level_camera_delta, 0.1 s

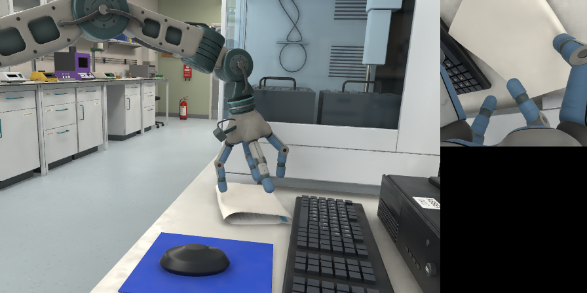R 95 240 814, 26 97 4, -12 0 99, 106, tips 0 -125 136, 83 0 157, 0 -1 150, -54 0 158. Camera 1065, 1 20 98, 100 -4 0

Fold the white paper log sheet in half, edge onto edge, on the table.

R492503532500500500500t500500500i500500500m500500500r499500500
